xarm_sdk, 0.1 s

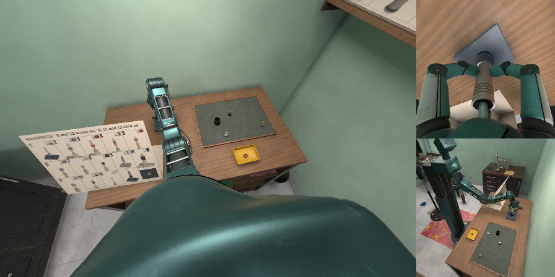R 668 23 898, 0 0 -100, -95 -32 0, 22, tips 0 -21 136, 15 8 136, -18 10 136. Base. Camera 97 -25 1493, 48 -19 -86, -36 -93 0
arm.set_servo_cartesian([668.2, 22.5, 898.1, -179.8, 0.0, -71.5])
arm.set_gripper_position(128)
arm.move_thumb(0.0, -20.8, 136.3)
arm.move_index(14.6, 8.4, 135.8)
arm.move_middle(-17.8, 10.3, 136.2)
base.move(0.0, 0.0, 0.0)

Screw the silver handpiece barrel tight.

arm.set_servo_cartesian([669.8, 23.1, 898.7, -179.9, 0.0, -75.1])
arm.set_gripper_position(41)
arm.move_thumb(0.0, -7.6, 127.2)
arm.move_index(-1.3, -1.5, 122.7)
arm.move_middle(-0.7, -0.8, 122.8)
base.move(0.1, 0.2, 0.0)
